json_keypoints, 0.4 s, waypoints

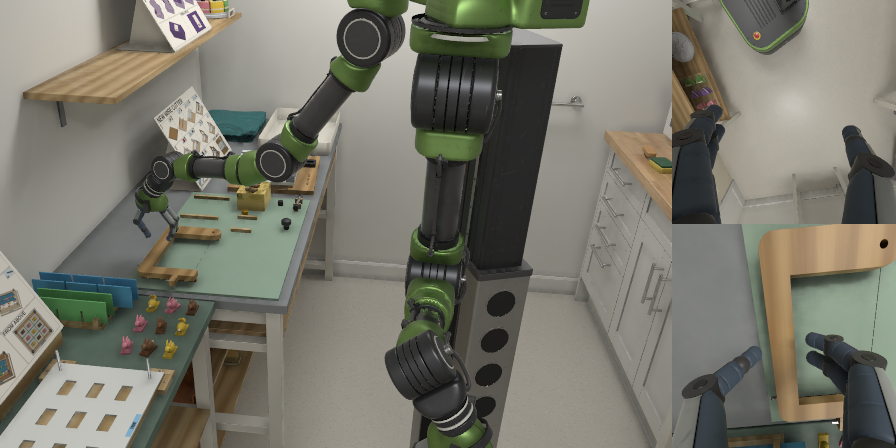R 578 -590 78, -7 -12 -99, -95 32 3, 48, tips 0 -33 146, 12 32 146, -12 32 147. L 137 486 168, 0 -6 -100, -78 62 -4, 126, tips 0 75 145, 12 -74 147, -12 -74 147. Base. Camera 472 1077 949, -22 -86 -46, -97 23 3
{"right": {"points": [586.1, -574.8, 197.0, 609.7, -600.6, 77.3, 545.4, -578.5, 79.2], "thumb": [0.0, -33.2, 145.8], "index": [11.5, 31.6, 146.3], "middle": [-11.5, 32.2, 146.8]}, "left": {"points": [137.2, 493.7, 287.9, 79.8, 531.9, 165.5, 194.2, 441.1, 170.7], "thumb": [0.0, 75.2, 145.4], "index": [11.5, -74.1, 146.5], "middle": [-11.5, -74.1, 146.5]}, "base": [0.0, 0.0, 0.000]}

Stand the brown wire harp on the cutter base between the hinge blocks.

{"right": {"points": [587.4, -572.5, 155.8, 611.1, -598.1, 36.0, 546.6, -575.5, 37.9], "thumb": [0.0, -33.1, 145.4], "index": [11.5, 32.0, 146.4], "middle": [-11.5, 32.4, 146.7]}, "left": {"points": [137.3, 493.3, 287.9, 79.9, 531.7, 165.5, 194.2, 440.9, 170.6]}, "base": [0.0, -0.1, 0.000]}
